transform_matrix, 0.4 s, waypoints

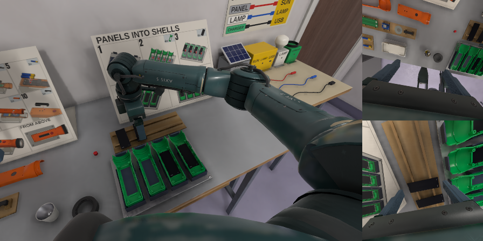R 524 -85 44, 0 0 -100, -100 6 0, 99. L 367 216 244, 0 0 -100, 0 -100 0, 110. Base. Head -26 46. Camera 102 -36 476, 63 -31 -72, -44 -90 0
right matrix: -0.057 -0.998 0.004 0.524 -0.998 0.057 -0.002 -0.085 0.001 -0.004 -1.000 0.044; gripper: 0.099
left matrix: 1.000 0.001 0.000 0.367 0.001 -1.000 -0.001 0.216 0.000 0.001 -1.000 0.244; gripper: 0.110
base: 0.000 0.000 0.000
head: -0.459 0.798

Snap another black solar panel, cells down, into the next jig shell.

right matrix: -0.057 -0.998 0.003 0.524 -0.998 0.056 -0.002 -0.081 0.002 -0.003 -1.000 0.025
base: -0.001 0.000 0.000
head: -0.460 0.798
